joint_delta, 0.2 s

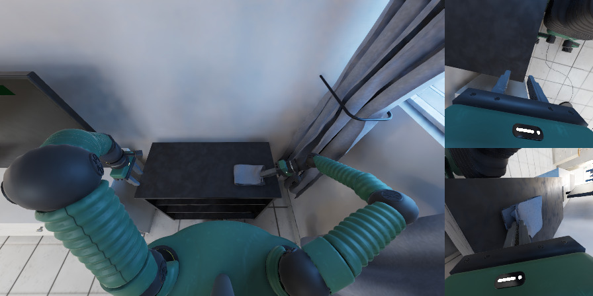R joints 67 77 53 92 -12 57 -22, 466 -228 816, 0 78 -62, 1 62 78, 5. L joints 9 20 -25 114 11 48 51, 393 391 943, 0 0 -100, -100 -2 0, 44. Torso joints 608. Base. Head 0 54. Camera 106 -1 1585, 58 0 -81, 0 -100 0

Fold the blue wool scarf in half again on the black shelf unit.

R497501500509501488502495 B500500500 E500500
